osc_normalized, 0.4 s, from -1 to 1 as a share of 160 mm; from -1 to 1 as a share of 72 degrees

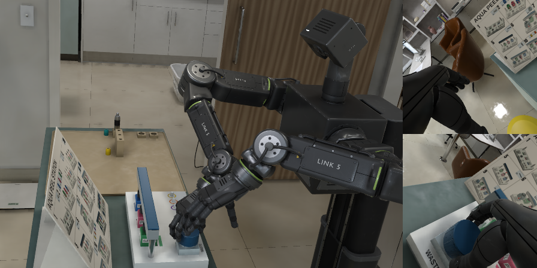R 426 89 88, 0 -1 -100, 93 36 -1, 60, tips 13 3 105, 20 75 106, 5 76 106, -9 34 49, -18 35 44. L 453 345 289, 0 0 -100, -100 0 0, 81, tips 13 10 103, 18 -89 104, 3 -90 105, -11 -90 102, -24 -88 86. Base. Camera 709 1143 836, -24 -89 -39, -97 21 11

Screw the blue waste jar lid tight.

[0.001, -0.005, -0.002, -0.002, 0.002, 0.504, -0.62, 0.000, 0.000, 0.000, 0.000, 0.000, 0.000, 0.000, 0.000, 0.000, 0.001, -0.002, 0.027, 0.000, -0.006, 0.010, 0.002, -0.004, 0.000, 0.000, 0.000, 0.000, -1.00, 0.000, 0.000, 0.000, 0.000, 0.000, 0.000, 0.000, 0.000, 0.000, 0.000, 0.000, 0.000, 0.000, 0.000, 0.000, 0.000, 0.000, 0.000]
